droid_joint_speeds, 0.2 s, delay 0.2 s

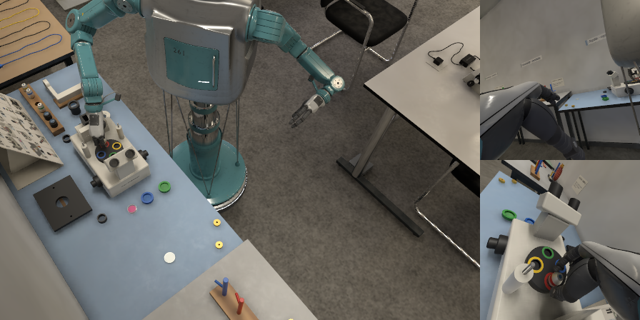R joints -7 53 -23 117 27 -47 26, 361 -289 113, -1 1 -100, 96 28 0, 15, tips 8 25 125, 23 65 126, 7 45 69. L joints -46 4 59 82 123 -94 -88, 45 399 150, 46 -58 -67, -83 -1 -55, 96, tips 15 12 123, 21 -106 124, 4 -106 125. Torso joints 422. Base. Camera 1150 403 1471, -54 -10 -84, -27 96 6

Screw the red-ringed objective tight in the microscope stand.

[0.00, 0.00, 0.00, 0.00, 0.00, 0.00, 0.00, 1.00, 0.029, 0.027, -0.002, -0.020, -0.030, -0.008, 0.000, 0.000, 0.000, 0.00, 0.00, 0.00, 0.00, 0.00, 0.00, 0.00, 0.00, 0.000, 0.000, 0.000, 0.000, 0.000, 0.000, 0.000, 0.000, 0.000, 0.000, 0.000, 0.000, 0.00]
